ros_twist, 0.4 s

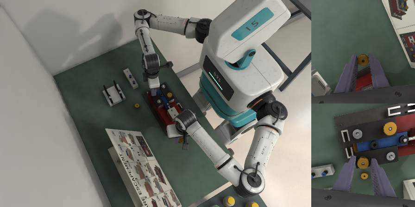R 359 -190 949, 0 0 -100, 32 95 0, 34. L 379 116 978, 0 0 -100, 94 -34 0, 25. Base. Camera 632 372 2118, -19 -38 -91, -88 48 -1

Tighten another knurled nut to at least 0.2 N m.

right_twist: {linear: {x: 0.000, y: 0.000, z: 0.000}, angular: {x: 0.00, y: 0.01, z: 0.08}}
right_gripper: {position: 0.000}
left_twist: {linear: {x: 0.000, y: 0.000, z: 0.000}, angular: {x: 0.00, y: 0.00, z: 0.00}}
left_gripper: {position: 0.000}
cmd_vel: {linear: {x: 0.000, y: 0.000}, angular: {z: 0.000}}
